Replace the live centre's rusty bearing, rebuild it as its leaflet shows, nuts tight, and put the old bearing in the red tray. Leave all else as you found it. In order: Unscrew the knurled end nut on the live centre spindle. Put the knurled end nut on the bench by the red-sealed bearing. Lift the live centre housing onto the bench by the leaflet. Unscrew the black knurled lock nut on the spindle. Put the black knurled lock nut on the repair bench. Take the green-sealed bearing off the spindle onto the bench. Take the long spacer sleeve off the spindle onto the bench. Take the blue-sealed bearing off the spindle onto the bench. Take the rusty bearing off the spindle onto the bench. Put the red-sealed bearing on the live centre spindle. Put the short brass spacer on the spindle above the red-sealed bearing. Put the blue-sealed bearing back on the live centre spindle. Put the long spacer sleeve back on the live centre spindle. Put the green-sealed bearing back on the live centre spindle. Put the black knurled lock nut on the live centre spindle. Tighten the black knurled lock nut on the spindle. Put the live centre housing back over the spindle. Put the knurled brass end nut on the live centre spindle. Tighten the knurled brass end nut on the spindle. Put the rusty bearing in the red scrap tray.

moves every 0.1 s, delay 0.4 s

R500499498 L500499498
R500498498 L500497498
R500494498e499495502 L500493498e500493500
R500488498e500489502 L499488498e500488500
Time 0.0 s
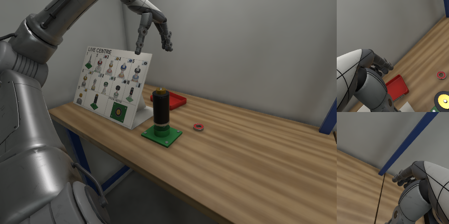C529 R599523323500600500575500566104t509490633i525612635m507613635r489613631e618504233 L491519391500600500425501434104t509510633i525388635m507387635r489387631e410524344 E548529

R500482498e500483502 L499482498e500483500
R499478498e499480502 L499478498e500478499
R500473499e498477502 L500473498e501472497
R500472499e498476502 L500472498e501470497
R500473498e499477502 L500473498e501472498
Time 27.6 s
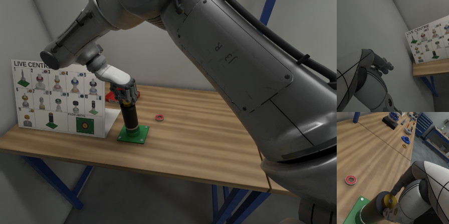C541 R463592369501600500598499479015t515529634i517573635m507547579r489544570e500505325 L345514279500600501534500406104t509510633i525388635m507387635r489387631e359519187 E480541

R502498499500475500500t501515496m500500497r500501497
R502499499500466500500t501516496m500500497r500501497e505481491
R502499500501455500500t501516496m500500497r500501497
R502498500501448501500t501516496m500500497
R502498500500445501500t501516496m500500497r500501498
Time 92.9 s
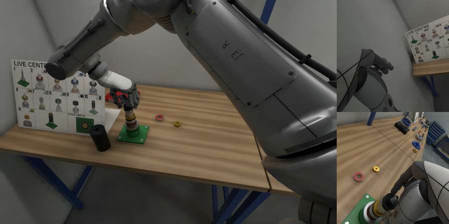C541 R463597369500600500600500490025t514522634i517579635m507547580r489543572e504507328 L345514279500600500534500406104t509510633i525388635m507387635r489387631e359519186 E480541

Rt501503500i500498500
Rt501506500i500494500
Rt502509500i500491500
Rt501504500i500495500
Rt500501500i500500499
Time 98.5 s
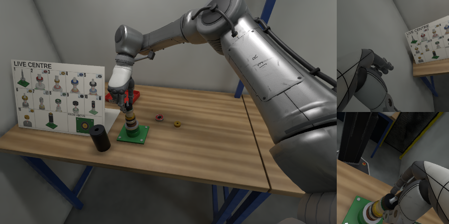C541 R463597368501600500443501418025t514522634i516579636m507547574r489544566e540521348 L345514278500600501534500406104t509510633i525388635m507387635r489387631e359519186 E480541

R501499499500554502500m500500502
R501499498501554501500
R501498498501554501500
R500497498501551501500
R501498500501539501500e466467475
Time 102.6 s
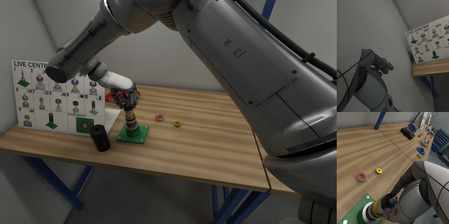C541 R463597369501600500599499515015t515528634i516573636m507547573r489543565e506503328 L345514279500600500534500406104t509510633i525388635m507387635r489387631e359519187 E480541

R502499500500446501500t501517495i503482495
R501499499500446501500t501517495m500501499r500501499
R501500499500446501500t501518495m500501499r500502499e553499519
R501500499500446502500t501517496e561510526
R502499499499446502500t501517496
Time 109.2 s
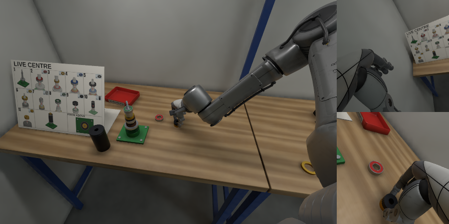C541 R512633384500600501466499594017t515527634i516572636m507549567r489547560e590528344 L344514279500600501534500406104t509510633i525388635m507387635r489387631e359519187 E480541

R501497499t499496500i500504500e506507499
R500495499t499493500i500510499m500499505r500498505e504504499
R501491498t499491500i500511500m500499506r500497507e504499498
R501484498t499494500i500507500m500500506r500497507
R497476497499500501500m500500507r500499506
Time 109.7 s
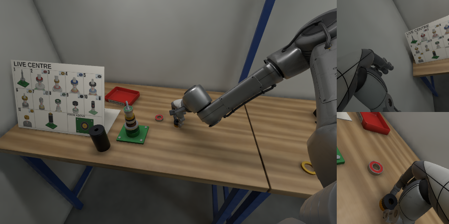C541 R512633384500600501466499594021t514525634i516575636m507549567r489547560e592531343 L344514279500600500534500406104t509510633i525388635m507387635r489387631e358520187 E480541

R489469495498500504500m500500506
R479466493497500507500m500499505
R470469492497500510500r500500501
R464473491496500512500e488492503
R462474490495500512500
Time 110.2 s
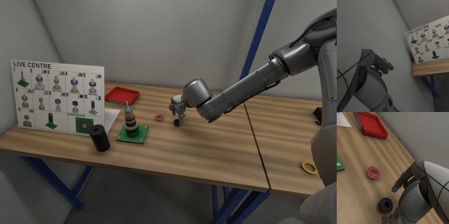C541 R508621382496600499466500594034t513516634i516585635m507547579r489544570e594526341 L344514279500600500534500406104t509510633i525388635m507387635r489387631e358519187 E480541

R461474490495500512500
R461475489496500513500
R462477489496500512500e487501506
R462480488497499511500e482500507
R463485488498499508500e478501508
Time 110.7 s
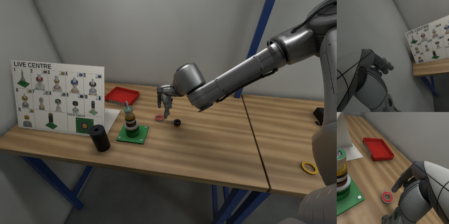C541 R490609378478597492466501594034t513516634i516585635m507547580r489544571e590522342 L344514279500600500534500406104t509510633i525388635m507387635r489387631e359520187 E480541

R467495487
R472501488499500502500
R478504491
R486503494
R494501497
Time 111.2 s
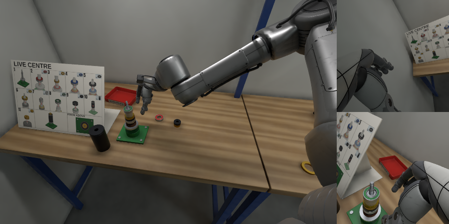C541 R470600372464592487466500594034t513516634i516585635m507547580r489544571e581522346 L344514279500600500534500406104t509510633i525388635m507387635r489387631e359519187 E480541

hold
hold
hold
R501499499t500502500i500497500
R501498500t501506500i500493500
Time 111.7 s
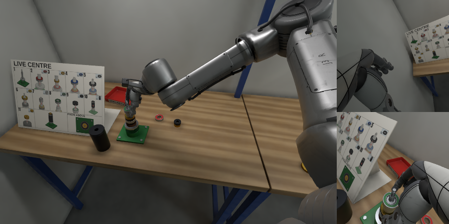C541 R463602369463592486466500594034t513516634i516585635m507547580r489544571e575524348 L344514279500600500534500406104t509510633i525388635m507387635r489387631e359519187 E480541

Rt502509500i500490500
Rt502510500i500490500
R502499499t502509500i500495500
Rt501507500
Rt500502499i501493498m500500499
Rt500507497i502486496m500500497r500500497
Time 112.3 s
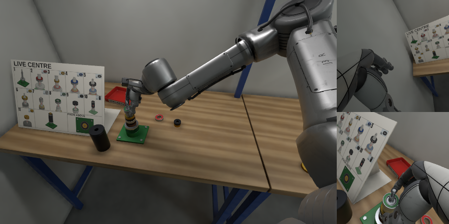C541 R463601369463592486466500594023t514523634i516577636m507547580r489544571e575524348 L344514279500600501534500406104t509510633i525388635m507387635r489387631e359519187 E480541

Rt500513496i502481495m500500496
Rt501514497i502483496r500500497
R502497498t501515497i502483496m500500497r500500497
R502494499t501515497m500500497r500500497
R502487499t500514497m500500497r500500497
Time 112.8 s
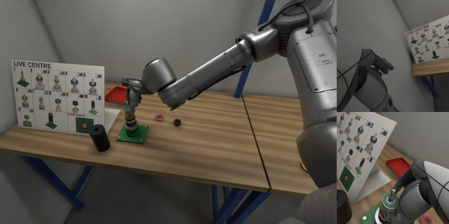C541 R463601369463592486466500594017t515527633i517573635m507547578r489544569e575524348 L344514279500600500534500406104t509510633i525388635m507387635r489387631e359519187 E480541

R501479499t500514497m500500497r500501497
R501472499t500514496m500500497r500501497e499477493
R503469500t501515496m500500497r500501497e500474491
R509469502t501515496m500500497r500501498
R518475505t501516496m500501498
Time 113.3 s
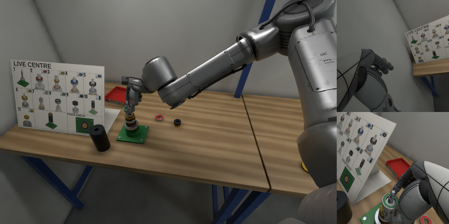C541 R463598369463592486466500594017t515527634i517573635m507547573r489544565e576521347 L344514278500600500534500406104t509510633i525388635m507387635r489387631e359519186 E480541

R532493509t501516496m500501498r500502499
R543512511t501516496m500501499
R547526512t501515496m500501499e535518493
R546532512t501516496e532520493
R543535511t501516496e528523494
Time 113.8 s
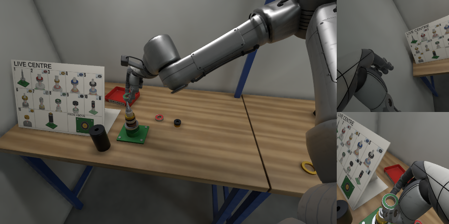C541 R470585371463592487466500594017t515526634i517572635m507548569r489546561e583512342 L344514279500600501534500406104t509510633i525388635m507387635r489387631e359519187 E480541

R541537510t501515496e527526494
R540538511t501515496e524526494
R540538512t501515496e523526493
R540538512t501516496e520526493
R537539511t501516496e517526494
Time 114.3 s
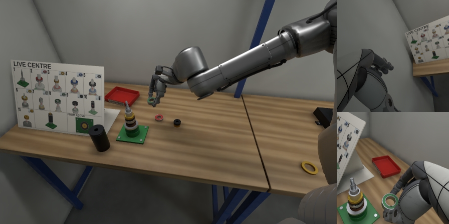C541 R490600377463592486466500594018t515527634i517572635m507549568r489547560e600523338 L344514279500600501534500406104t509510633i525388635m507387635r489387631e358520187 E480541

R528537508t501516496e511526497
R518534504t501515496e506526500
R508525501t501515496
R503516500t501516496
R501508499t501516496
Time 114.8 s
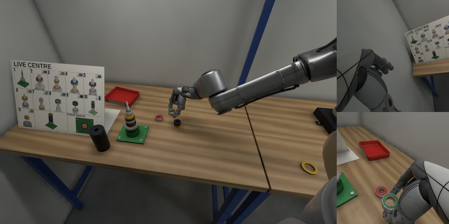C541 R509620383463592486466500594018t515526634i517572635m507549568r489547560e610536334 L344514279500600501534500406104t509510633i525388635m507387635r489387631e358520187 E480541

R500502499501501500500t501515496
Rt501515496
Rt501515496
Rt501516496
Rt501516496
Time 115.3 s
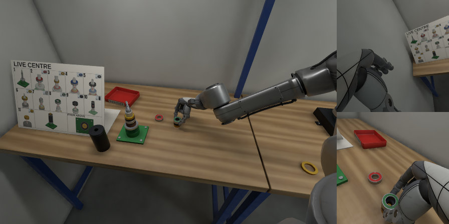C541 R512630384463592486466500594018t515526634i517572635m507549568r489547560e611542334 L344514279500600500534500406104t509510633i525388635m507387635r489387631e358520187 E480541

Rt501515496
R500498499t501515496
Rt501515496
Rt501516496
Rt501516496
Rt501515496
Rt500508499i501492498
Rt500501500i500499500
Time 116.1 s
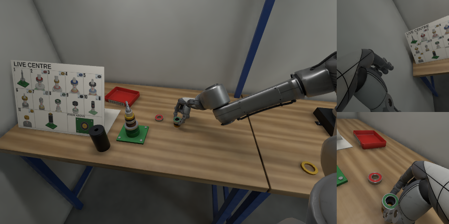C541 R512630384463592487466500594018t515526633i517572635m507549568r489547560e611542334 L344514279500600500534500406104t509510633i525388635m507387635r489387631e358520187 E480541

R501498499t500499500i500501500
hold
Rt500499500i500501500
hold
R500498499t499496500i500505500m500500501
R500495499t499493500i500509500m500499506r500498505
R501489499t499494500m500498508
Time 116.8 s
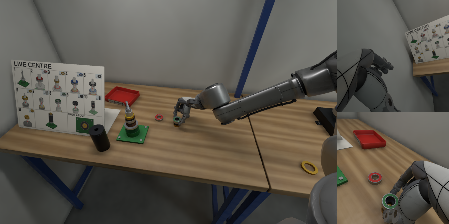C541 R512630384463592487466500594021t514524634i516574636m507549568r489547560e611542334 L344514279500600500534500406104t509510633i525388635m507387635r489387631e358520187 E480541

R501481498t500497500i500504500m500498508r500499506
R493474497t500500501m500500506r500499506
R480469494t500501500
R465470491m499501502r500499503e478478512
R455473488r500499502
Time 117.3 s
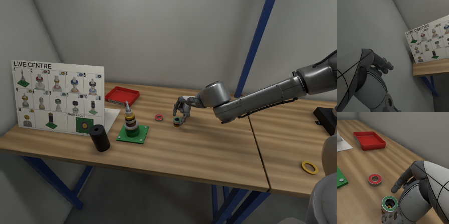C541 R511624384463592487467500594031t513518634i516583636m507546577r489545567e611539334 L344514279500600500534500406104t509510633i525388635m507387635r489387631e358520187 E480541

R450476487m500500501
R450476486
R452477485e462485516
R454480485
R458486486
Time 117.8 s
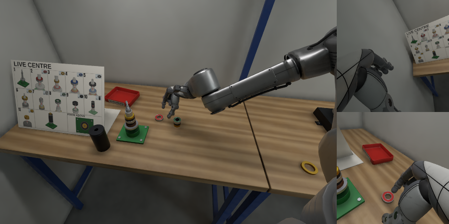C541 R494612380463592487467500594030t513519634i516583636m506547579r489543571e600530339 L344514279500600500534500406104t509510633i525388635m507387635r489387631e359519187 E480541

R463494487
R469500489
R475503490e474504509
R483502492
hold
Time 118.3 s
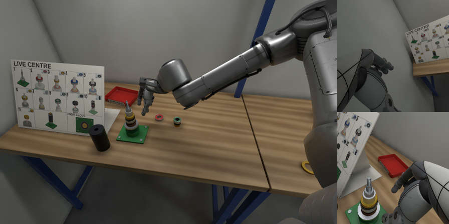C541 R471603373463592487466500594030t513519634i516583636m507547580r489543571e582526347 L344514279500600500534500406104t509510633i525388635m507387635r489387631e359519187 E480541

hold
R502499500
hold
hold
R501500499t500501500i500498500
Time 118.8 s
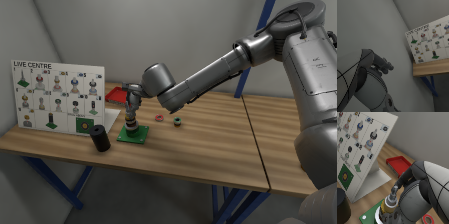C541 R463605370463592487466500594030t513519634i516583636m507547580r489543571e575527349 L344515279500600501534500406104t509510633i525388635m507387635r489387631e359520187 E480541

R502500498t501504501i500494500
R502500498t501508501i500491500
Rt502510500i500489500
Rt502511500i500489500
Rt502510500i500494500
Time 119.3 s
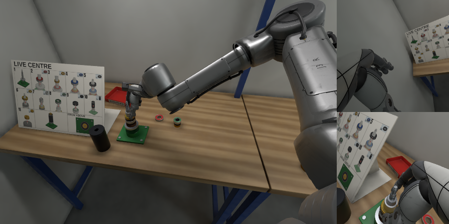C541 R463605369463592487466500594028t514520634i516581636m507547580r489543571e574528349 L344514279500600500534500406104t509510633i525388635m507387635r489387631e359520187 E480541

Rt500500499
Rt500505498i501491497m500500499r500500499
Rt500511496i502484495m500500496r500500497
Rt501517495i503482494
R502497499t501517495m500500497r500500497
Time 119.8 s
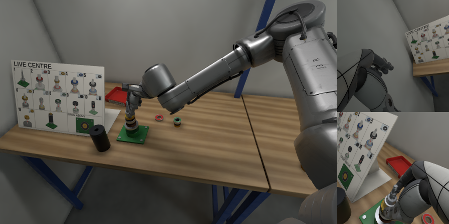C541 R463605369463592487466500594013t515530635i516571636m507547580r489543571e574528349 L344514279500600501534500406104t509510633i525388635m507387635r489387631e359520187 E480541

R502495499t501517495m500500497r500500497
R502487499t501517495m500500497r500500497
R501480500t501517495i502483494m500500497r500500497
R502473500t501516495m500500497r500501497
R502469500t501517495m500500497r500501497e501475492
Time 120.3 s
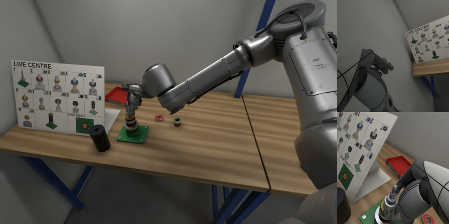C541 R463605369463592487467500594011t515531634i517569635m507547575r489543567e575527349 L344514279500600500534500406104t509510633i525388635m507387635r489387631e359520187 E480541

R502467500t501517496i503483495m500500497r500501497e500472491
R504468499t501517495m500500497r500501498
R514473498t501517495m500501498r500501498
R526482498t501517495m500501498r500501499
R534505497t501517495r499502499
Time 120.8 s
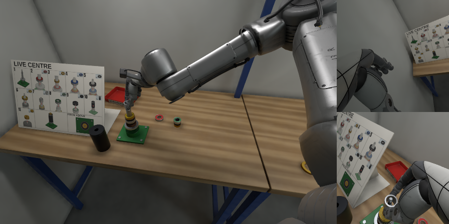C541 R463591370463592487466500594012t515530634i516568635m507548570r489544562e576517345 L344514279500600500534500406104t509510633i525388635m507387635r489387631e359519187 E480541

R536529496t501517495
R532546497t501517495e523532502
R527551499t501517495e518536504
R524553499t501517495e515538504
R524552498t501517495e516539502
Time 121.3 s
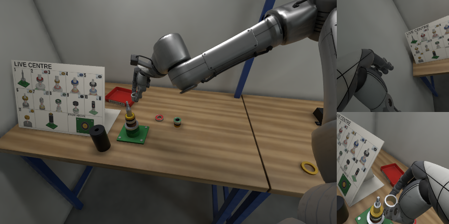C541 R475589369463592487467499594012t515530634i517568636m507549567r489547560e588516341 L344514279500600501534501406104t509510633i525388635m507387635r489387631e358520187 E480541

R526551497t501517495e518540499
R526549497t501517495e516537498
R520545496t501517495
R513539496t501517495
R506529497t501517495
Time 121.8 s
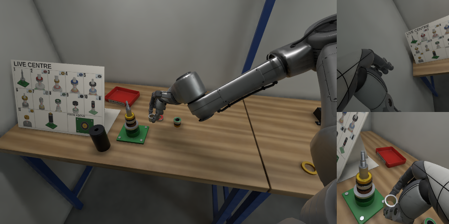C541 R488616368464592487466500594012t515530634i517568636m507549567r488547560e597535342 L344514279500600501534500406104t509510633i525388635m507387635r489387631e359519187 E480541

R502517499t501517495
R501508499t501517495
Rt501517495
Rt501517495
Rt501517495
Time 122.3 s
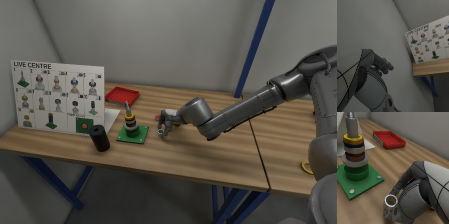C541 R493634367463592487466500594012t515530634i517568636m507549567r488547560e601549341 L344514279500600500534500406104t509510633i525388635m507387635r489387631e358520187 E480541

Rt501513497i502487496
R500499499t500504499i500496499
Rt500499500i500501500
R501499499
R501498500i500501500
Rt500499500
R500497499t500497500i500502500
R501496499t499493500i500508500m500499504r500498503
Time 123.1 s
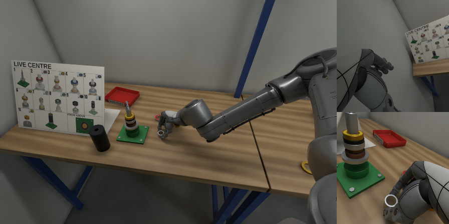C541 R493634367463592487466500594015t515529634i517570636m507549567r488547560e601550342 L344514279500600500534500406104t509510633i525388635m507387635r489387631e358520187 E480541

R501493499t499491500i500510500m500499506r500499505
R501487499t498490500i499511500m500500506r501499506
R499479499t498490500i499510500m499500507r501499506
R493471501m499500506r500499505e494476502
R485466504t499497500m500499505r500498504e486472505
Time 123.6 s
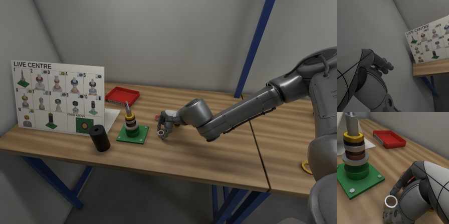C541 R493633367463592487466500594024t514522634i517578636m507548571r488546563e601549341 L344514279500600500534500406104t509510633i525388635m507387635r489387631e358520187 E480541

R474468509e474473510
R465473514e468480513
R461479512r500500501e464486514
R461485506e464490513
R465492498
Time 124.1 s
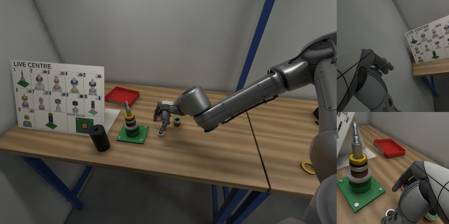C541 R487619369463592487467500594038t512513634i516588636m507547580r489543571e596537343 L344514279500600500534500406104t509510633i525388635m507387635r489387631e358519187 E480541

R470500493
R476503491
R482503492
R491501494
R498500497
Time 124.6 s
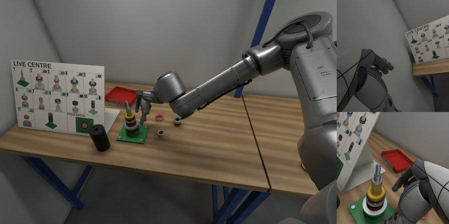C541 R468613371463592487466500594038t512513634i516588636m507547580r489543572e579533349 L344514279500600500534500406104t509510633i525388635m507387635r489387631e359519187 E480541

hold
hold
hold
hold
hold
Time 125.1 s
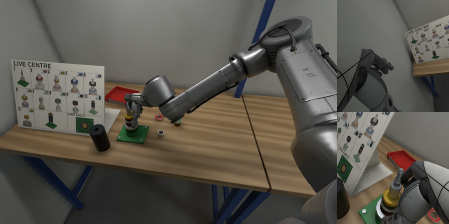C541 R463614369463592487466500594038t512513634i516588636m507547580r489543572e574535350 L344514279500600500534500406104t509510633i525388635m507387635r489387631e359519187 E480541

R502500500
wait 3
Rt500502500i500497500
Rt501505500i501493500
Rt501508500i500490500
Rt501509500i500489500
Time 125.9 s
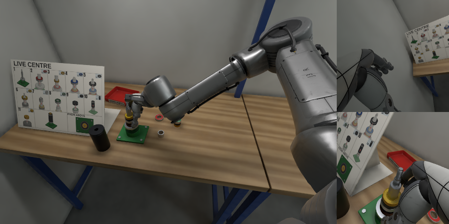C541 R463614369463592487466500594038t512513634i516588636m507547580r489543572e574536350 L344514279500600501534500406104t509510633i525388635m507387635r489387631e359519187 E480541

Rt501508500i500494499
Rt501508500i500499499
Rt500501499i501491498r500500499
Rt500509497i502482496m500500497r500500497
Rt501517495i504474493
Rt501518495m500500496r500500497
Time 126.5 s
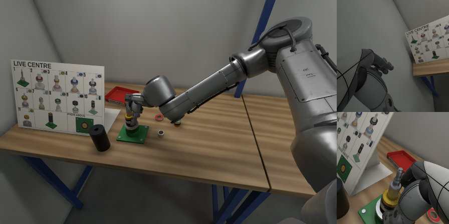C541 R463614369463592487467500594023t514523634i516578636m507547580r489543572e574536350 L344514279500600500534500406104t509510633i525388635m507387635r489387631e359519187 E480541

R502497498t501520495i503475493m500500497r500500497
R501496498t501520496m500500497r500500497
R501491498500499500500t501519496m500500497r500500497
R501483498t501519496m500500497r500501497
R502474498t501520495m500500497r500501497e500478496
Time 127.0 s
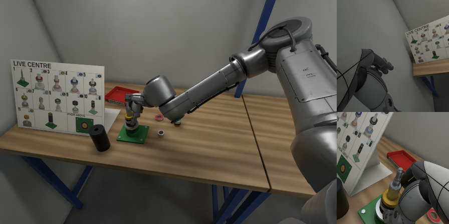C541 R463614369463592487467500594021t514524633i517576635m507547576r489543568e574536350 L344514278500600500534500406104t509510633i525388635m507387635r489387631e359519186 E480541

R501469498t501520495m500500497r500501497e500473495
R501467498t501519495m500501497e500473494
R501467499t501519495r500501498e501476494
R501467499t501520495m500501498e501475493
R501467498t501520495m500501499r500502499e500475492
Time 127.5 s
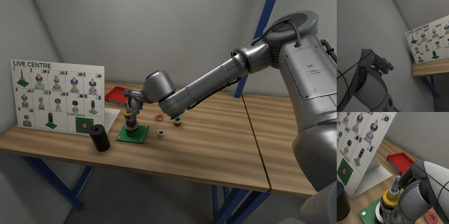C541 R463608369463592487466500594021t514524634i516576636m507547571r489544563e575528349 L344514278500600500534500406104t509510633i525388635m507387635r489387631e359519186 E480541

R503468498t501521495e502476491
R507469498t501521495e506478490
R517479498t501521495e515486490
R530497497t501521495e526498491
R536516497t501521495
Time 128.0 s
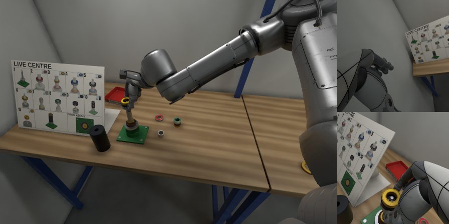C541 R463592369463592487466500594022t514523634i516575635m507548568r489546560e576516345 L344514278500600500534500406104t509510633i525388635m507387635r489387631e359519187 E480541

R535530498t501522495
R529537498t501522495
R525539498t501522494
R523538497t501522494i504477493e515529501
R523538497t501522494e514527500
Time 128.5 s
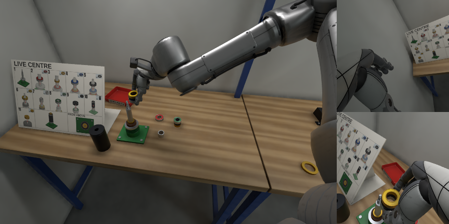C541 R474590368463592487466500594022t514523634i516574635m507549568r489547560e589517341 L344514279500600501534500406104t509510633i525388635m507387635r489387631e359519187 E480541

R523539497t501522494e514527499
R523540498t501522495
R519538498t501522495
R512535499t501522495
R506529498t501522495
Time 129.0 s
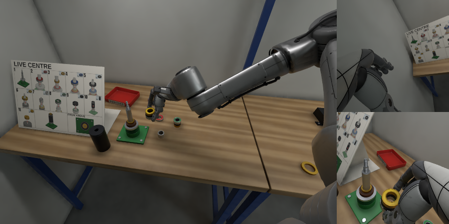C541 R487611367464592487466500594022t514523634i516574635m507549568r489547560e598532341 L344515279500600501534500406104t509510633i525388635m507387635r489387631e358520187 E480541

R503521498t501522494
R502512499t501522494
R501504499t501522494
Rt501522494
Rt501522495
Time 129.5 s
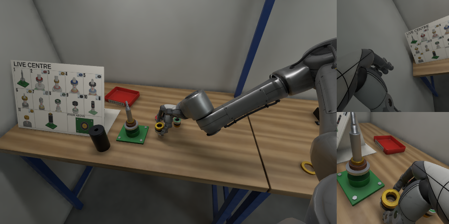C541 R493628367464592487466500594023t514523634i516574635m507549568r489547560e601546341 L344514279500600500534500406104t509510633i525388635m507387635r489387631e358520187 E480541

Rt501522495
Rt501522495
R501499500t501517497i502483496
Rt500506499i500494499
R502498500t500500499i500501500
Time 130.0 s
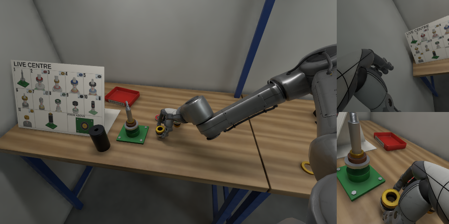C541 R493631366463592487466500594023t514523634i516574635m507549568r489547560e601547341 L344514279500600501534500406104t509510633i525388635m507387635r489387631e358520187 E480541

Rt500500499
R501498499t500499500i501501500
hold
R501498499t499498500i500502499
R502496499t499495500i500509499m500499504r500499503
R502493499t499492500i500511500m500499506r500497506
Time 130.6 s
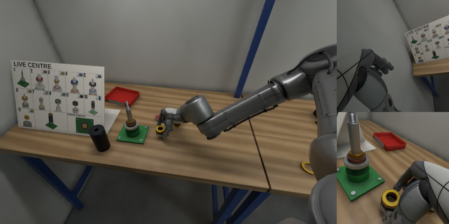C541 R493630367463592487466500594026t514521633i516576636m507549568r489547560e601547341 L344514279500600500534500406104t509510633i525388635m507387635r489387631e358520187 E480541

R501487499i500509500m500500506r500497507e499487500
R500480500t500497500m499500507r500498507
R497471501t500500501m499500506
R493467503m500499504r500500503
R479476509t500501500m500500502
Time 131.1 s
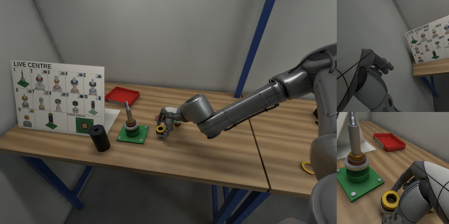C541 R494629367463592487466500594037t513514634i517586635m507548573r489545565e602544341 L344514279500600500534500406104t509510633i525388635m507387635r489387631e358520187 E480541

R464490515m500500501e463492518
R456499515e455499521
R457501509e457502518
R463503500
R468503493
